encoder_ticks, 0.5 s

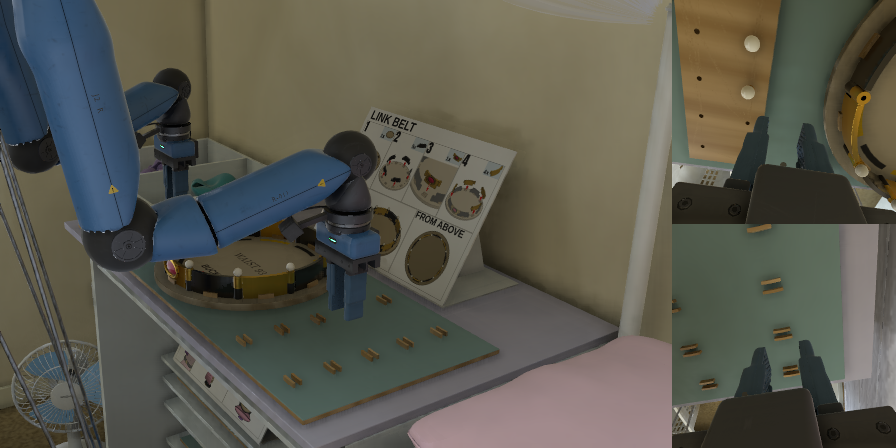R joints 11 2 107 0 -109 -11, 437 -286 112, 0 0 -100, 0 -100 0, 30. L joints 18 6 100 0 -107 -18, 452 336 101, 0 -1 -100, 0 -100 1, 30. Torso joints 723. Base. Camera -214 -1191 648, 54 77 -34, 82 -57 2
2175,2074,3264,2049,806,1923,30,2255,2120,3184,2052,836,1842,30,723,0,0,2048

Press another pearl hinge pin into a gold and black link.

2176,2074,3264,2049,806,1923,30,2306,2170,3057,2048,915,1790,30,723,0,0,2048
